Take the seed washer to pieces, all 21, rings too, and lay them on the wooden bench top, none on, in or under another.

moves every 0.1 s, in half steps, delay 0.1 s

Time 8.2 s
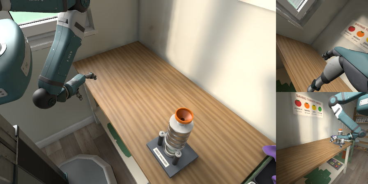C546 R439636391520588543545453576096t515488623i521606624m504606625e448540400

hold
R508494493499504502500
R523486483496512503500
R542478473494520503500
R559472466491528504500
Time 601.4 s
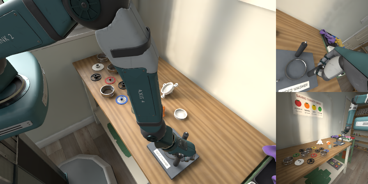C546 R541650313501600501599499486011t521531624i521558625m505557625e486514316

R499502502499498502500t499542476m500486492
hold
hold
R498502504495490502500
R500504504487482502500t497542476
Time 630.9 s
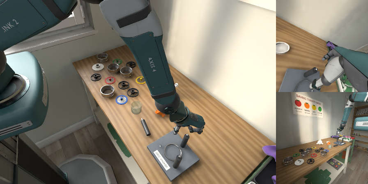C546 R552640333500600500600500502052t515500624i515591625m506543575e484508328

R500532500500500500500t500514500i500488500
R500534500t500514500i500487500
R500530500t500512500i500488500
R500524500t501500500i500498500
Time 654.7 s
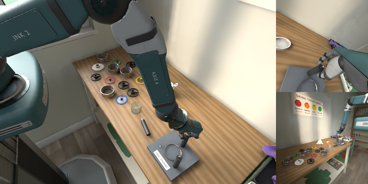C546 R552650333500600500600500501008t505530624i525563625m507545570e488516328

Rt510497500i490503500
Rt509499500i492500500
Rt505503499i496496499
Rt502509498i500490498
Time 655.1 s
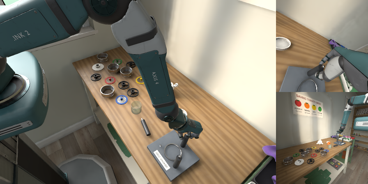C546 R552650333500600500600500501014t515526625i516567626m507545570e488516328

Rt501513497i502487497
Rt498511498i502488498
hold
hold
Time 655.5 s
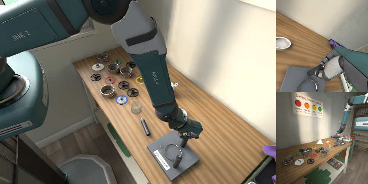C546 R552650333500600500600500501008t516531624i515562625m507545570e488516328

Rt498511497
Ri502489496
hold
Rt498511497
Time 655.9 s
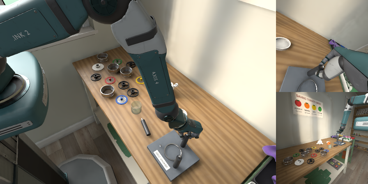C546 R552649333500600500600500501007t515531624i516562626m507545570e488516328

Ri502489497
hold
Rt499500500i501501500
Rt499497500i501504500
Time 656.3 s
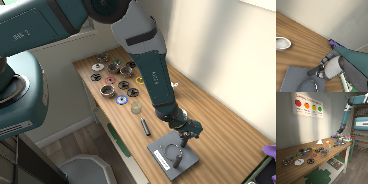C546 R552650333500600500600500501007t513531624i517562626m507545570e488516328

Rt499496500i501505500
Rt500497500i500503500
Rt502498500i498502500
Rt504499500i497501500
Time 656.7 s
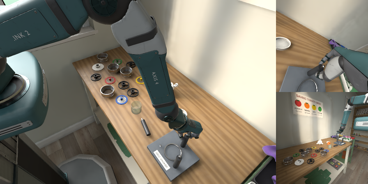C546 R552650333500600500600500501013t512527624i518566626m507545570e488516328

Rt504499500
Rt503502499i499498499
Rt501507499i500492499
Rt500512498i501488498
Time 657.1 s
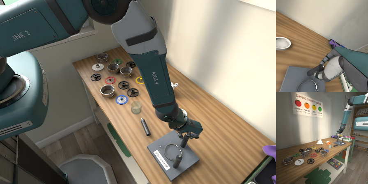C546 R552650333500600500600500502014t517527624i515567625m507545570e488516328

Rt500513498i502487498
Rt498511498i502489497
hold
hold
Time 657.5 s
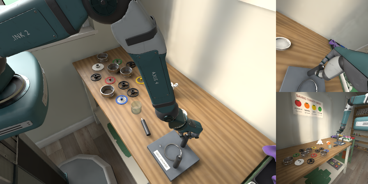C546 R552649333500600500600500502008t516531624i516562626m507545570e488516328

Rt498510497
hold
hold
Rt498511497
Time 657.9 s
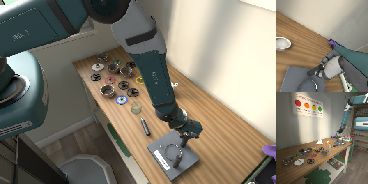C546 R552650333500600500600500501008t515531624i516562625m507545570e488516328

hold
hold
Rt501507498i501493498
Rt500500499i500501499
Rt500495500i500505500
